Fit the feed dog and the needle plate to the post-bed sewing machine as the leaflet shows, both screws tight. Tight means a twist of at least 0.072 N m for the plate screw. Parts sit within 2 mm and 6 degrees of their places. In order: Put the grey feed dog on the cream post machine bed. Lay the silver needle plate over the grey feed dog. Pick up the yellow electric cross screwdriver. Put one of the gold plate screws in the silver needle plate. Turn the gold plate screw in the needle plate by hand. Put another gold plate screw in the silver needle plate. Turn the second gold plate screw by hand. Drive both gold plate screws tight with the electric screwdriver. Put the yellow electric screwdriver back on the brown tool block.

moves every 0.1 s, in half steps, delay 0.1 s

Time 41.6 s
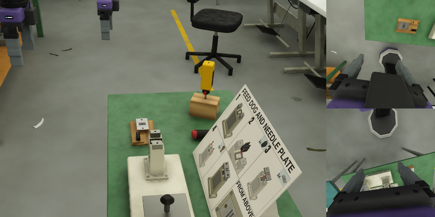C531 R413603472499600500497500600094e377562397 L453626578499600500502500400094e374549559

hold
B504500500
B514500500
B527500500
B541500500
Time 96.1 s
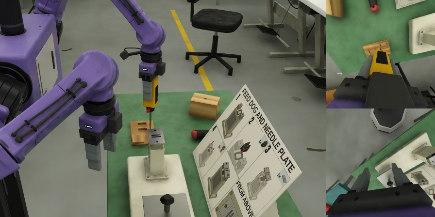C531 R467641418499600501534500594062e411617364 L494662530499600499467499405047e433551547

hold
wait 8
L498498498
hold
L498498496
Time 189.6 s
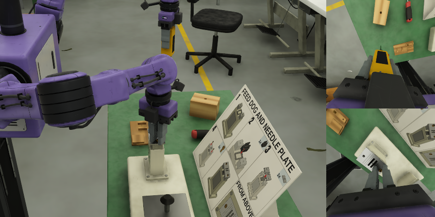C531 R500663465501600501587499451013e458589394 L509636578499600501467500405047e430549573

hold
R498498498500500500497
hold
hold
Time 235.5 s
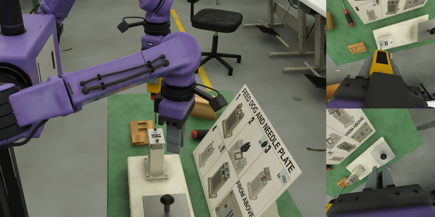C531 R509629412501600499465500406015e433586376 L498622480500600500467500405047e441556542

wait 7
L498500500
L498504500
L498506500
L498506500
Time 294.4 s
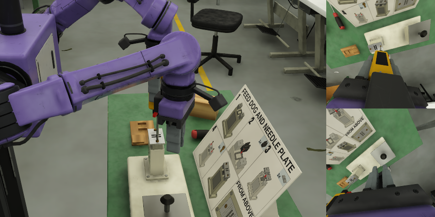C531 R509629412501600499465500406015e434586376 L500627465500600500465500406047e457572538

hold
hold
hold
hold
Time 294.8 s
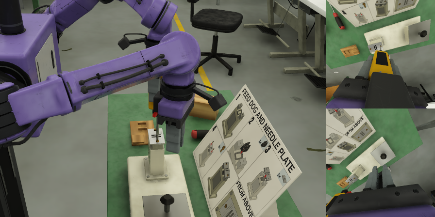C531 R509629412501600499465500406015e434586376 L500627465500600500466500406047e457572538

hold
hold
hold
hold
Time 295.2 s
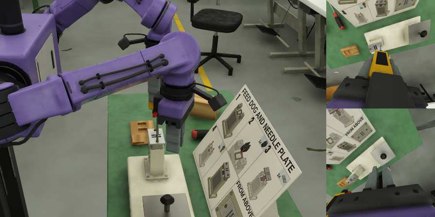C531 R509629412501600499465500406015e434586376 L500627465500600500466500406047e457572538

hold
L500508500
hold
hold
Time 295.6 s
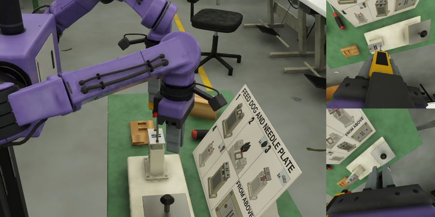C531 R509629412501600499465500406015e434586376 L500627465500600500466500406047e457572538

hold
hold
hold
hold
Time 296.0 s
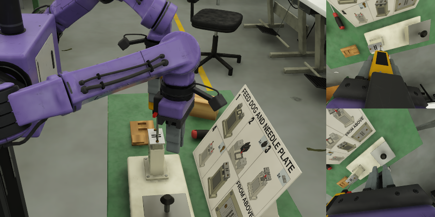C531 R509629412501600499465500406015e434586376 L500627465500600500466500406047e457572538

L502508500
hold
hold
hold
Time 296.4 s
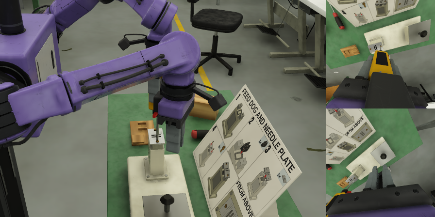C531 R509629412501600499465500406015e434586376 L500627465500600500466500406047e457572538

L500508500
hold
hold
hold
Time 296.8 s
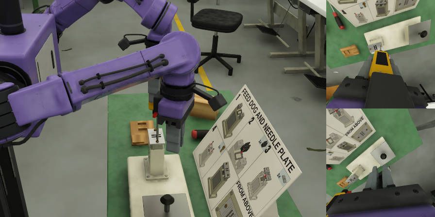C531 R509629412501600499465500406015e434586376 L500627465500600500466500406047e457572538

hold
hold
hold
hold
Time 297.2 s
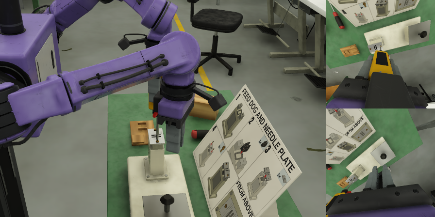C531 R508629412501600499465500406015e434586376 L500627465500600500466500406047e457572538

hold
hold
hold
L500508500
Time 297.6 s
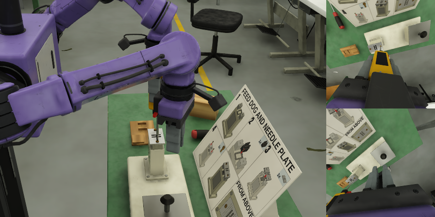C531 R508629412501600499465500406015e434586376 L500627465500600500466500406047e457572538

hold
hold
hold
hold
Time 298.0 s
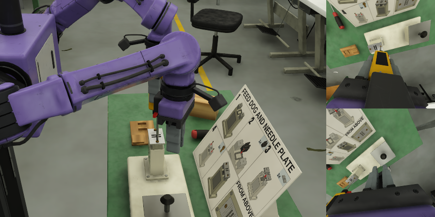C531 R509629412501600499465500406015e434586376 L500627465500600500467500406047e457572538

hold
hold
hold
L500508500
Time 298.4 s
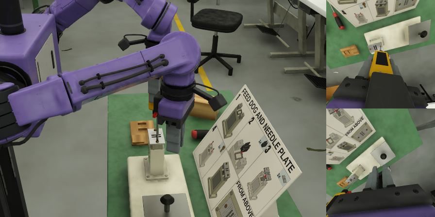C531 R509629412501600499465500406015e434586376 L500627465500600500466500406047e457572538

hold
hold
L500506500
hold
